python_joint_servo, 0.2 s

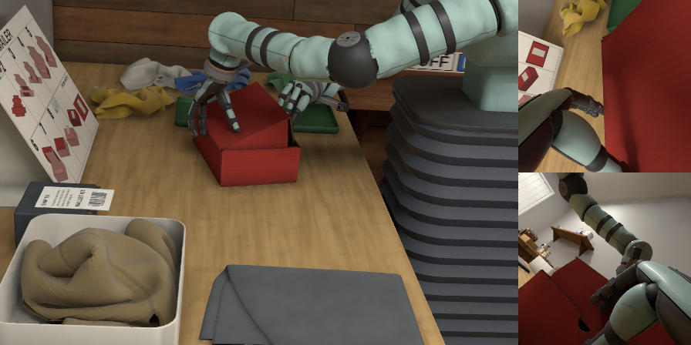R joints 9 41 -43 105 -16 19 38, 392 -65 95, 45 68 -57, 32 47 82, 46, tips 7 -12 102, 20 47 107, 5 47 105. L joints 65 19 -59 65 -148 85 170, 532 13 86, -26 21 -94, -73 60 34, 81, tips 12 11 103, 18 -80 106, 3 -90 105. Torso joints 311. Base. Camera 569 1490 645, -8 -91 -40, -100 5 7
right.servo_j([0.154, 0.714, -0.743, 1.828, -0.271, 0.334, 0.670])
right.gripper.move(0.046)
right.move_thumb(0.007, -0.012, 0.102)
right.move_index(0.020, 0.047, 0.107)
right.move_middle(0.005, 0.047, 0.105)
left.servo_j([1.135, 0.330, -1.022, 1.135, -2.576, 1.475, 2.966])
left.gripper.move(0.081)
left.move_thumb(0.012, 0.011, 0.103)
left.move_index(0.018, -0.080, 0.106)
left.move_middle(0.003, -0.090, 0.105)
torso.move(0.311)
base.move(0.000, 0.000, 0.000)

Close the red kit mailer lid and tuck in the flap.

right.servo_j([0.148, 0.702, -0.739, 1.811, -0.277, 0.357, 0.656])
right.move_thumb(0.007, -0.011, 0.103)
right.move_middle(0.005, 0.048, 0.106)
left.servo_j([1.122, 0.339, -1.017, 1.159, -2.587, 1.468, 2.992])
left.move_thumb(0.013, 0.011, 0.103)
left.move_index(0.019, -0.079, 0.106)
left.move_middle(0.003, -0.089, 0.105)
